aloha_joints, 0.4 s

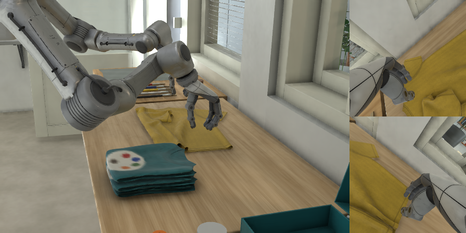R joints 28 29 -45 101 15 -80 54, 629 -157 80, -10 0 -99, 99 0 -10, 29, tips 15 29 134, 25 73 135, 7 73 135, -11 74 132. L joints 34 32 -47 97 25 -75 48, 658 158 92, -13 1 -99, -98 12 13, 29, tips 15 -28 134, 25 -73 135, 6 -73 135, -11 -74 131. Torso joints 827. Base. Camera 210 -1319 532, 26 91 -33, 96 -27 1
[0.600, 0.556, -0.820, 1.697, 0.434, -1.311, 0.844, 0.28, 0.015, -0.028, 0.134, 0.025, -0.073, 0.135, 0.006, -0.073, 0.135, -0.011, -0.074, 0.131, 0.490, 0.500, -0.778, 1.766, 0.265, -1.389, 0.939, 0.27, 0.015, 0.029, 0.134, 0.025, 0.073, 0.135, 0.007, 0.073, 0.135, -0.011, 0.074, 0.132, 0.827, 0.000, 0.000, 0.000]

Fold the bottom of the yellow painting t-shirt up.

[0.624, 0.544, -0.812, 1.664, 0.447, -1.325, 0.851, 0.28, 0.015, -0.027, 0.134, 0.025, -0.073, 0.135, 0.006, -0.073, 0.135, -0.011, -0.073, 0.131, 0.489, 0.500, -0.777, 1.767, 0.265, -1.389, 0.939, 0.28, 0.015, 0.028, 0.134, 0.025, 0.073, 0.135, 0.006, 0.074, 0.135, -0.011, 0.074, 0.131, 0.827, 0.000, 0.000, 0.000]
